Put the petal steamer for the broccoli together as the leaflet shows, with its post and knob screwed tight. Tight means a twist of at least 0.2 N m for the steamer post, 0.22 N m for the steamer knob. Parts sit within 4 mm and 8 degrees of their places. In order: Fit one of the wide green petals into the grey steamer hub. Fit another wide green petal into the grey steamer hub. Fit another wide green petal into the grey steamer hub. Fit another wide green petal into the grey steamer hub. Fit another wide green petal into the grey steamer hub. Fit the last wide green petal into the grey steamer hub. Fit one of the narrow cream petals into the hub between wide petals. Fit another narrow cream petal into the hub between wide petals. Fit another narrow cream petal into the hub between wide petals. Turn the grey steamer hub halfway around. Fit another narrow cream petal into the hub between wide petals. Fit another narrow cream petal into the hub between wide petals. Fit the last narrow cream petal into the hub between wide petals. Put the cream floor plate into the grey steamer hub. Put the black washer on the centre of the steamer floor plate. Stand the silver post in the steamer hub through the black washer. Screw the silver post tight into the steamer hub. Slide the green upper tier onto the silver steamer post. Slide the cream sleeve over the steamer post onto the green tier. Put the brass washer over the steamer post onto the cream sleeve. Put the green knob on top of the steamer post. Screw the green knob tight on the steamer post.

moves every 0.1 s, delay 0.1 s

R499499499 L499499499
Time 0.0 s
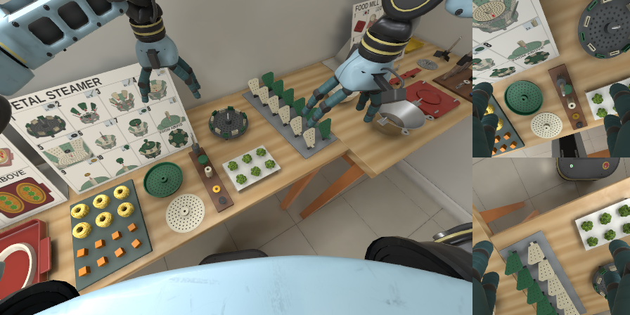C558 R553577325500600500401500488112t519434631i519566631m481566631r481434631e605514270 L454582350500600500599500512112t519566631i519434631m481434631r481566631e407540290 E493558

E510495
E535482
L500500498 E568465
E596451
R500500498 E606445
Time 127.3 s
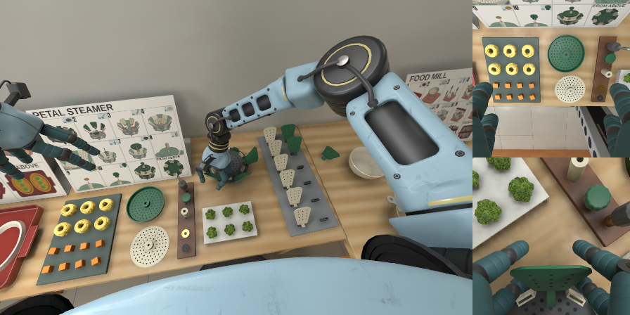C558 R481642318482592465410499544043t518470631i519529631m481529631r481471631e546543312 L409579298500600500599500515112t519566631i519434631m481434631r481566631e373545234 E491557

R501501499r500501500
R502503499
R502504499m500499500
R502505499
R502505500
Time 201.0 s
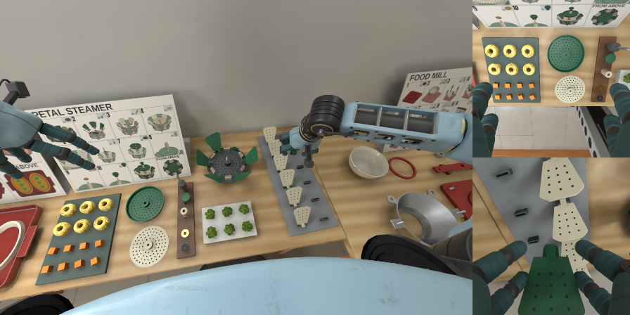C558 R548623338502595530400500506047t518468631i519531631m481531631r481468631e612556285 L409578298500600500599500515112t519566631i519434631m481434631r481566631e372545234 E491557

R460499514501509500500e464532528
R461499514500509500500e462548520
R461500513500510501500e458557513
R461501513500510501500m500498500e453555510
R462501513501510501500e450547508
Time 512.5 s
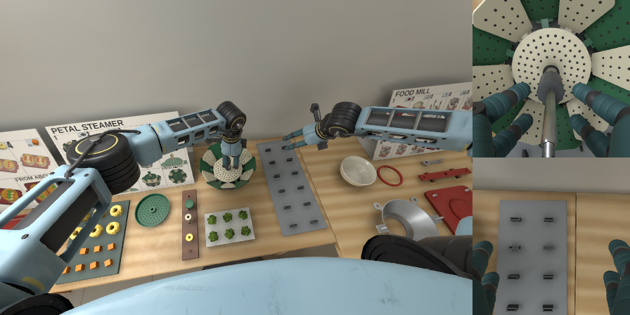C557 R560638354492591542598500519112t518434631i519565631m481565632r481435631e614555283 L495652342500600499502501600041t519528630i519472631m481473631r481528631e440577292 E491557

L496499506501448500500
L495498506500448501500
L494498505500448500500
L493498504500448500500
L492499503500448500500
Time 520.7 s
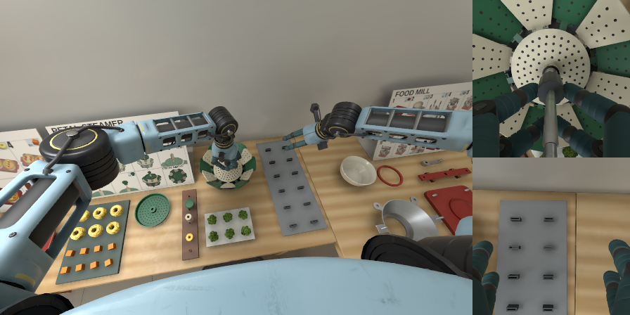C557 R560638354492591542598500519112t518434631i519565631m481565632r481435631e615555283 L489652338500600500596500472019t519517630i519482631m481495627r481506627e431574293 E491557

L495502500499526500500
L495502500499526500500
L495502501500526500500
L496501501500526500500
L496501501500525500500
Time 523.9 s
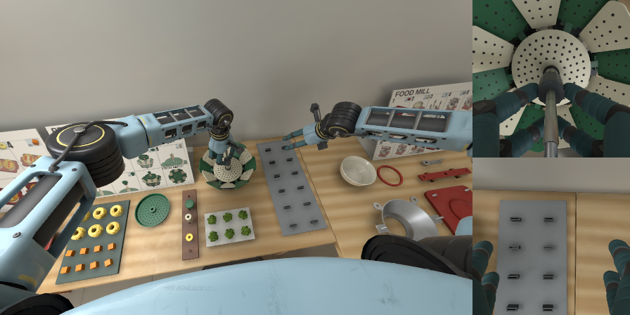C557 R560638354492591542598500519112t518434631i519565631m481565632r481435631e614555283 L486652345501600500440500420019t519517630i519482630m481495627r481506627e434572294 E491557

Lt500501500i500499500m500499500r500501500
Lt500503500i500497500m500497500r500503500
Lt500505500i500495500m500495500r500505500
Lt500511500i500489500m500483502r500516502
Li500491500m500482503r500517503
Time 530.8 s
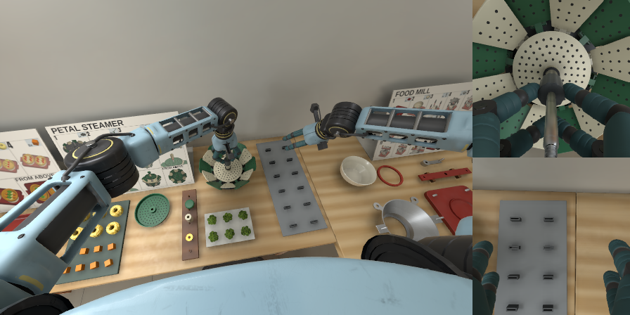C557 R560638354492591542598500519112t518434631i519565631m481565632r481435631e614555283 L489652346501600500404501471018t519517630i519483631m481495626r481505626e437579291 E491557

L501500499500512500500
L502501499500519500500
L503502499500524500500
L503503499500525500500
L503503499501526500500
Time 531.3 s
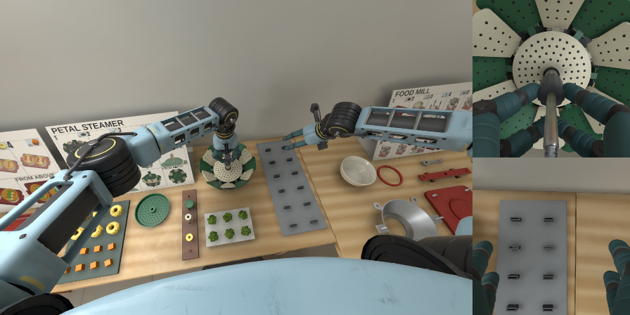C557 R560638354492591542598500519112t518434631i519565631m481565632r481435631e614555283 L490652346501600499400501492018t519517630i519483631m481495626r481505626e438579292 E491557

L503503499501526500500
L503502498501526500500
L503502498500526500500
L503503498500526500500
L503502497500526500500
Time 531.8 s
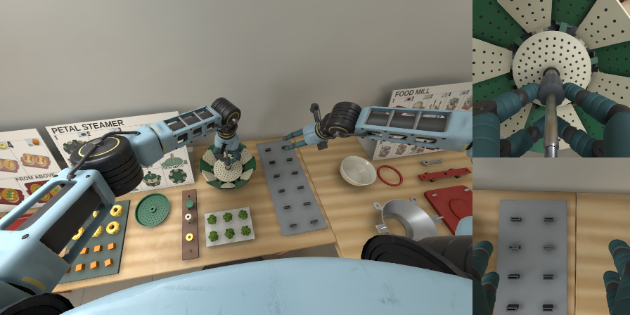C557 R560638354492591542598500519112t518434631i519565631m481565632r481435631e614555283 L491652347500600499404501527018t519517630i519483631m481495626r481505626e440579292 E491557

L503502497501525500500
L503502497501525500500
L503502497501526499500
L503502496500526499500
L503502496500526499500
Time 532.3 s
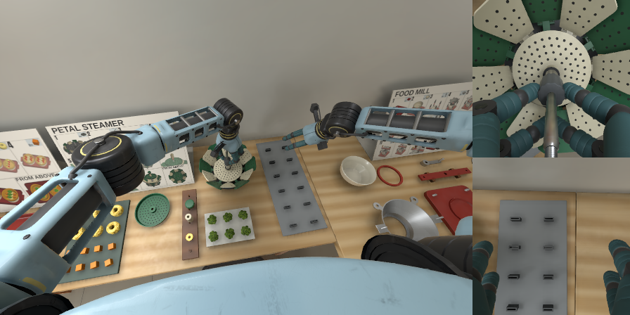C557 R560638354492591542598500519112t518434631i519565631m481565632r481435631e614555283 L493652346501600499422501562018t520517630i519483631m481495626r481505626e441578293 E491557

L503502496500526500500
L503502495501526500500
L502502495501524500500
L501502496500518500500
L500502497500513500500
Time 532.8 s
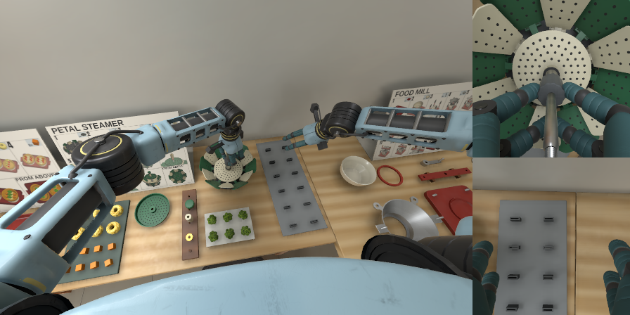C557 R560638354492591542598500519112t518434631i519565631m481565632r481435631e614555283 L494652345500600500445500583018t520517630i519483631m481495626r481505626e441578293 E491557

L500502497500510499500
L500502497500510499500
L499499499500497500500
hold
hold
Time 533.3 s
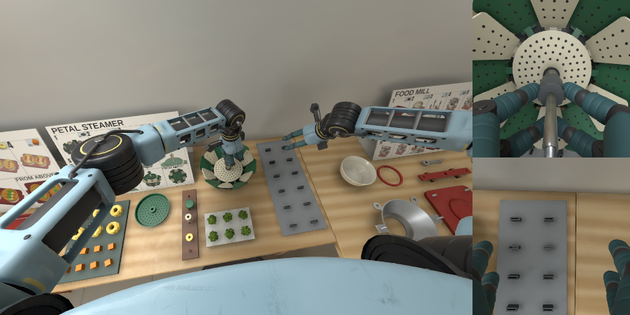C557 R560638354492591542598500519112t518434631i519565631m481565632r481435631e614555283 L494652345500600499452501588018t520517630i519483631m481495626r481505626e441577293 E491557

L499500499t499477489i501536478
Li501536478
L499501499t499472485i501542471m500529478r500471479
L499504499t499471484i501544468m500530476r500470477
L499505499i501544468m500531476
L499506499i501544468r500469476
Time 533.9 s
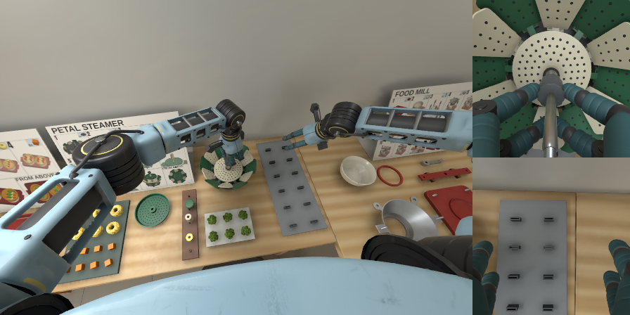C557 R560638354492591542598500519112t518434631i519565631m481565632r481435631e614555283 L494652345500600499449501586018t519517630i519483630m481495626r481505626e441578293 E491557

L499506499
L499507499
hold
L499506499
Lt500470484m500531475
hold
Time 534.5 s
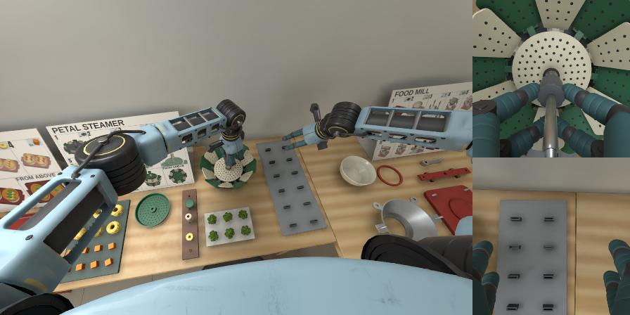C557 R560638355492591542598500519112t518434631i519565631m481565632r481435631e614555284 L494652345499600499449501586018t519517629i519483630m481495627r481505626e442578293 E491557

hold
L499507499
hold
L499506499
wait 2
L499506498500501499500
L499506498500502499500
L499507498501504499500
L499506498501504499500
L499506498501504499500
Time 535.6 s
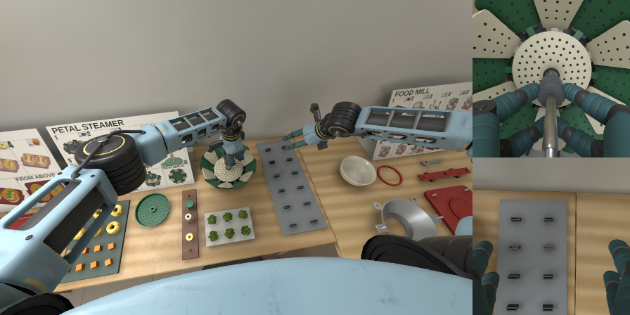C557 R560638355492591542598500519112t518434631i519565631m481565632r481435631e614555284 L494652345499600499452501588017t519517629i519483630m481495627r481505626e442578293 E491557

hold
hold
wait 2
L499507498500502499500
L499507498500503499500
L499506498500504499500
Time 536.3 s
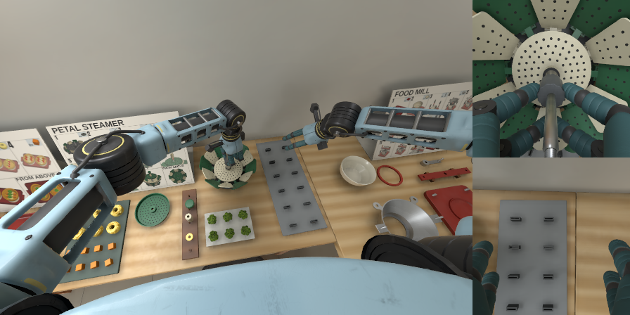C557 R560638355492591542598500519112t518434631i519565631m481565632r481435631e614555284 L494652345500600499453501589017t519517629i519483630m481495627r481505626e442578293 E491557

L499506498500505499500
hold
hold
hold
hold
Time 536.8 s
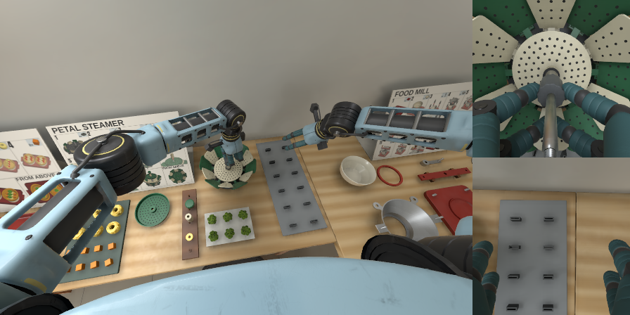C557 R560638355492591542598500519112t518434631i519565631m481565632r481435631e614555284 L494652345500600499457501591017t520516629i519483630m481495627r481505626e442578293 E491557

hold
L499507498500503500500
L499507498500504500500
L499506498500505499500
L499506498501504499500
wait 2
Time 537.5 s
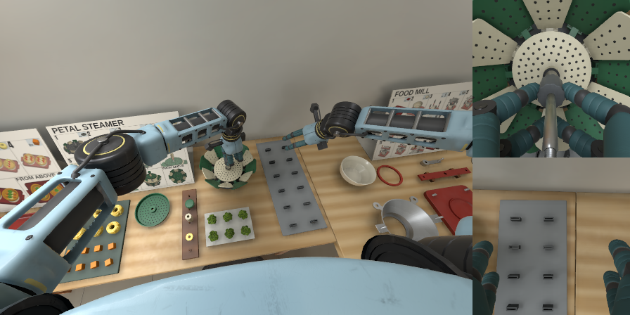C557 R560638355492591542598500519112t518434631i519565631m481565632r481435631e614555284 L494652345499600499461501592017t520516629i519483630m481495627r481505626e442578293 E491557

L499506498500501499500
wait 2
L499506498500501499500
L499507498500502499500
L499507498500503499500
L499506498500505499500
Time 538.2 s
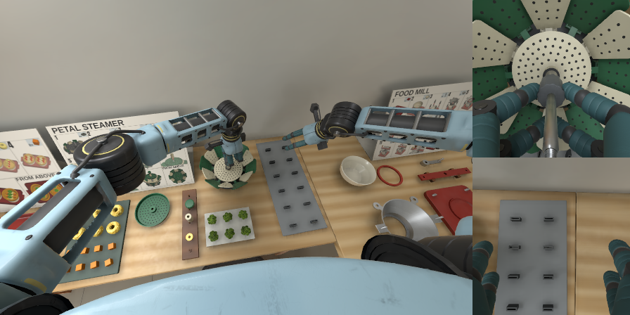C557 R560638355492591542598500519112t518434631i519565631m481565632r481435631e614555284 L494652344499600499463501593017t520516629i519483630m481495627r481505626e442577293 E491557

L499506498500505499500
hold
hold
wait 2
L499507498500502499500
L499507498500504499500
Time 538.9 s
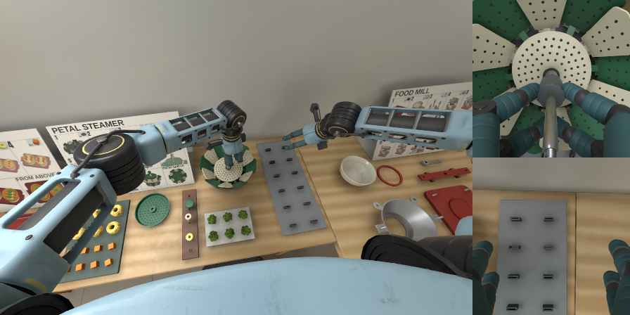C557 R560638355492591542598500519112t518434631i519565631m481565632r481435631e614555284 L494652344499600499467501594017t520516629i519483630m481495627r481505626e442577293 E491557

L499506498500505499500
L499506498500505499500
hold
hold
hold
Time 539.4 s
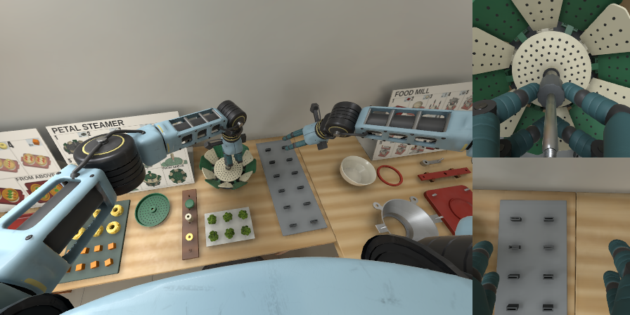C557 R560638355492591542598500519112t518434631i519565631m481565632r481435631e614555284 L494652344499600499471501596017t520516629i519483630m481495627r481505626e442577293 E491557

hold
L499507498500502499500
L499507498500504499500
L499506498500505499500
L499506498500505499500
hold
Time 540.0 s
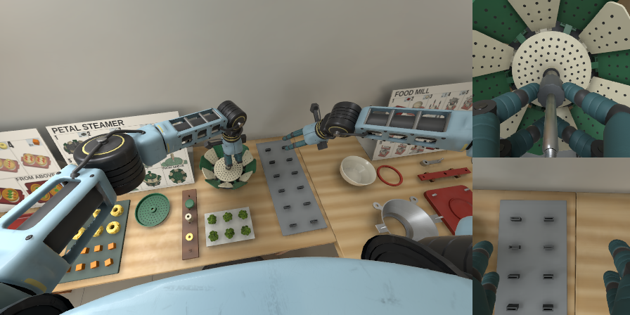C557 R560638355492591542598500519112t518434631i519565631m481565632r481435631e614555284 L494652344499600499474501597017t520516629i519483630m481495627r481505626e442577293 E491557

hold
hold
L499507498500502499500
L499507498500503499500
L499506498500504499500
L499506497500505499500
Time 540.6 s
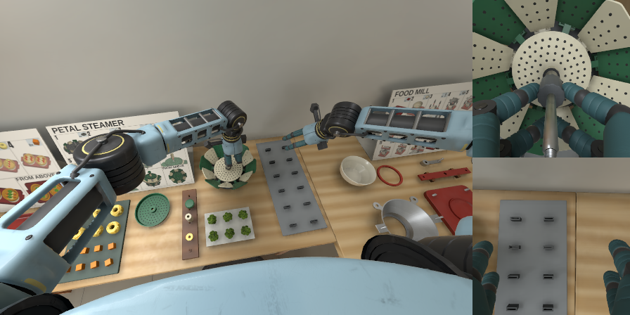C557 R560638355492591542598500519112t518434631i519565631m481565632r481435631e614555284 L494653344499600499477501597017t520516629i519483630m481495627r481505626e442577293 E491557

L499507497500505499500
hold
hold
hold
hold
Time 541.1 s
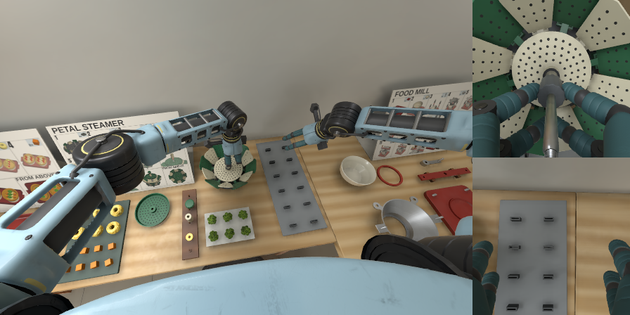C557 R560638355492591542598500519112t518434631i519565631m481565632r481435631e614555284 L494653344499600499481500598017t520516629i519483630m481495627r481505626e441577293 E491557

L499506498500502499500
L499506498500504498500
L499507498500505498500
L500507497500505499500
hold
hold
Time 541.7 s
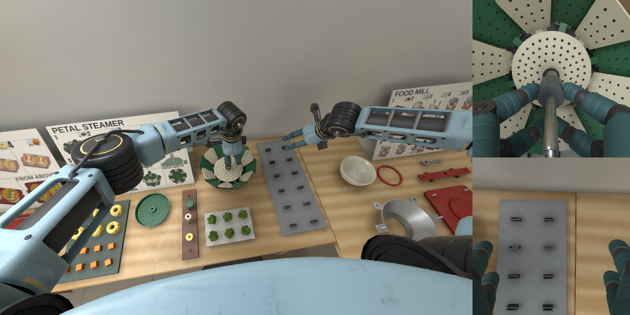C557 R560638355492591542598500519112t518434631i519565631m481565632r481435631e614555284 L494653344499600500484500599017t520516629i519483630m481495627r481505626e441577293 E491557

L499507498
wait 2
L499505498
L499503498499500498500
L499502498499499498500
L499501499500498499500
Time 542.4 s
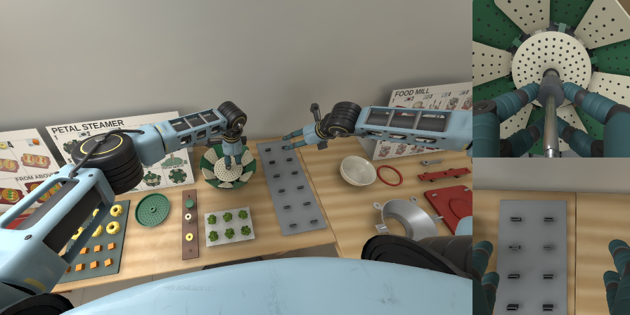C557 R560638355492591542598500519112t518434631i519565631m481565632r481435631e614555284 L494652343499600499485501599017t520516629i519483630m481495627r481505626e441577293 E491557

hold
L500500498
hold
hold
hold
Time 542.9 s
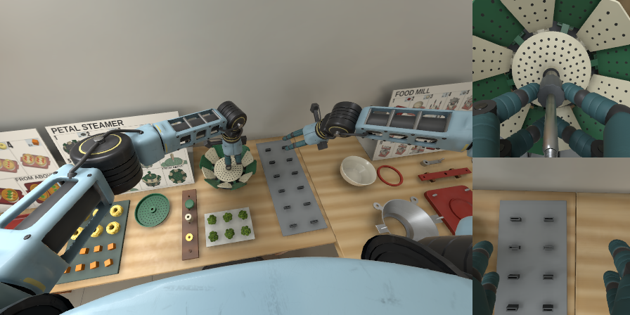C557 R560638354492591542598500519112t518434631i519565631m481565632r481435631e614555283 L495652343499600499483501599017t519516629i519483630m481495627r481505626e441577293 E491557

hold
L499499499500500500500t499484494i500525488m500517490r500483490
Lt500499500i500499500m500501500r500501500
Lt500502500i500498500m500498500r500502500
Lt500504500i500496500m500496500r500504500
L499500498t500511501i500491500m500485502r500514502
Lt499515501i500488500m500481503r500518503
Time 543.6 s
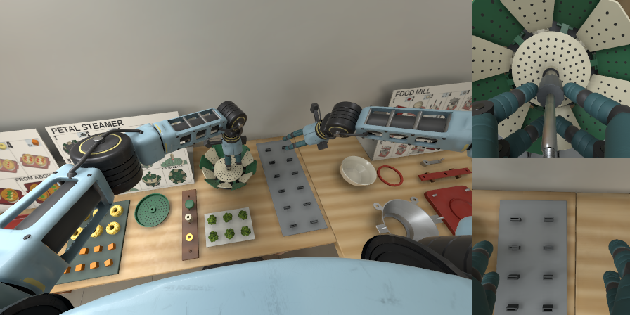C557 R560638354492591542598500519112t518434631i519565631m481565632r481435631e614555283 L495652343499600499483501599025t519520630i519479631m481492627r481508627e441577292 E491557

Lt499509501i500492500m500482503r500518503
Lm500487502r500513502
Lt500499500
Lr500504501
Lm500498500
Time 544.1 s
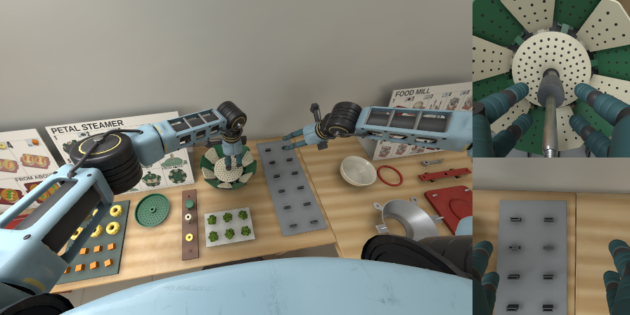C557 R560638354492591542598500519112t518434631i519565631m481565632r481435631e614555283 L495652343499600499483501599044t519530631i519470631m481472631r481528630e441577292 E491557

hold
L499496498500501500500r500501500
L499491498500502499500
L499487497500507499500
L500484496500514499500
L500484496500520500500
L500486495500523500500
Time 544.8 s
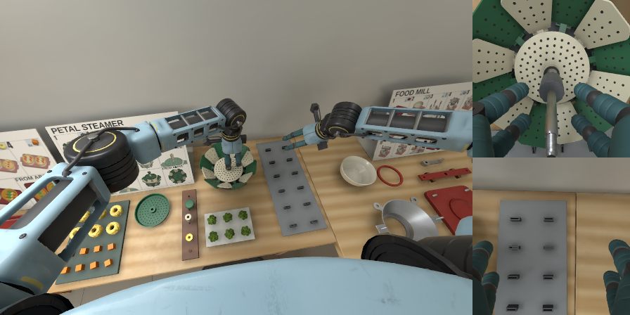C557 R560638354492591542598500519112t518434631i519565631m481565632r481435631e614555283 L495648342500600499493501600044t519530631i519470631m481471631r481530631e438575293 E491557

L499488495500523500500
L498489495500523500500
L498490495500524500500
L498491495500524499500
L498492496500524499500
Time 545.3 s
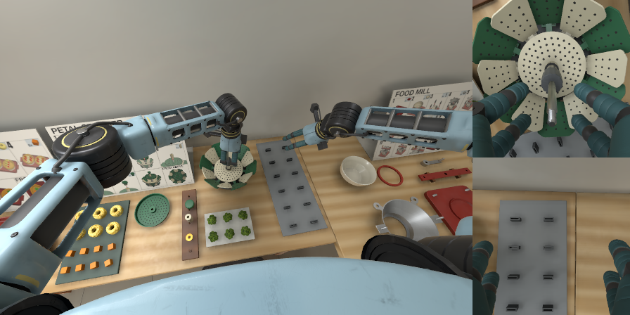C557 R560638354492591542598500519112t518434631i519565631m481565632r481435631e614555283 L495644341500600499523501597044t519530631i519470631m481471631r481530631e436573294 E491557

L498492496500524500500
L497492496500524500500
L497492495500524500500
L497492495500523499500
L497492495500523500500
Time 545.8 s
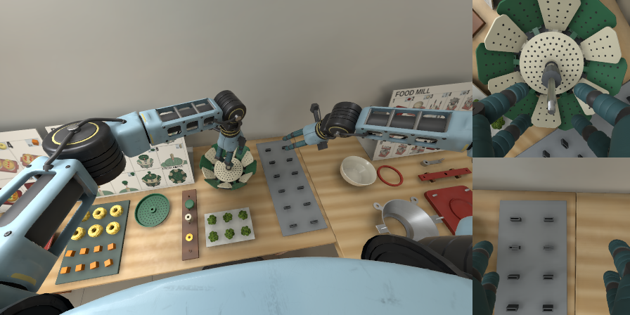C557 R560638354492591542598500519112t518434631i519565631m481565632r481435631e614555283 L494641340500600500554500584044t519530631i519470631m481471631r481530631e434571294 E491557

L497492496500523500500
L497492496500524500500
L497492496500524500500
L496492496500524499500
L495492496500524499500
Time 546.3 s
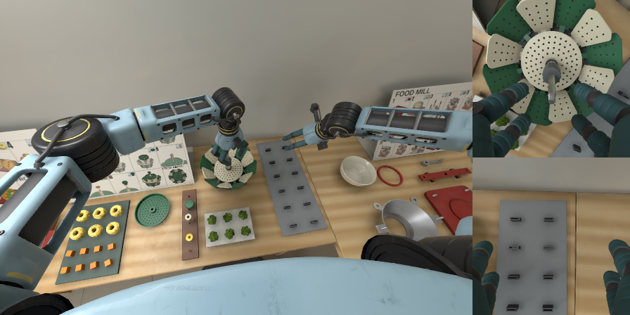C557 R560638354492591542598500519112t518434631i519565631m481565632r481435631e614555283 L493638338500600500579500562044t519530631i519470631m481471631r481530631e432569294 E491557

L494491496500524499500
L494491497500523500500
L495490497500523500500
L496490498500523500500
L496489499500524500500
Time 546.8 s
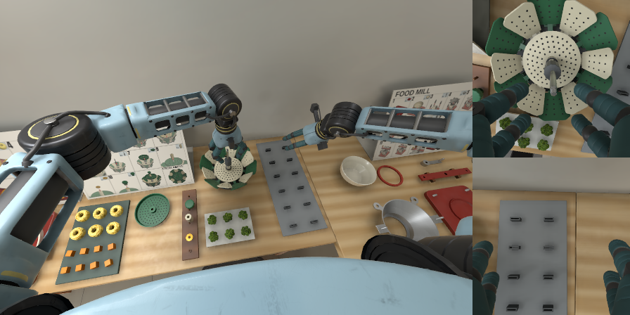C557 R560638354492591542598500519112t518434631i519565631m481565632r481435631e615555283 L492635338501600500595500532044t519530631i519470631m481471631r481530631e429567294 E491557

L496487499500522500500
L496486499500517500500
L497488499500511500500
L498492499
hold
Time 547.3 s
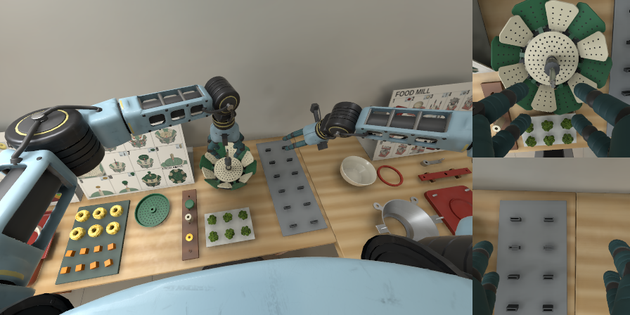C557 R560638354492591542598500519112t518434631i519565631m481565632r481435631e614555283 L491630337500600500600500505044t519530631i519470631m481471631r481530631e427564294 E491557

L499498499500501500500
hold
hold
L494498495
L487497492
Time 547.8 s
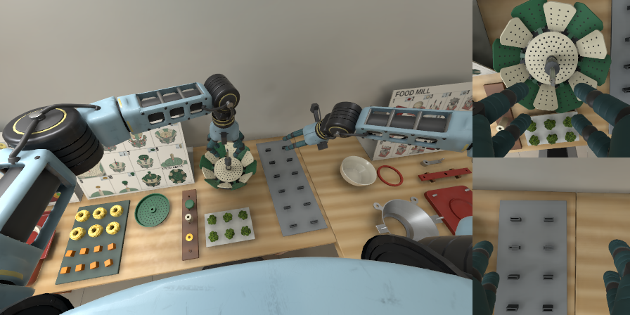C557 R560638354492591542598500519112t518434631i519565631m481565632r481435631e614555283 L490629338500600499600500502044t519530631i519470631m481471631r481530631e427564294 E491557

L477496486
L468496482
L458499476
L451503471
L447509469
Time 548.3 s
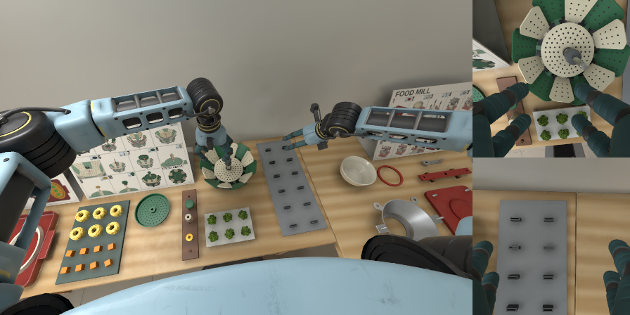C557 R560638354492591542598500519112t518434631i519565631m481565632r481435631e614555283 L480628332500600500600500502044t519530631i519470631m481471631r481530631e416563292 E491557

L446514469
L448520469
L449525469
L449529470
L449531471
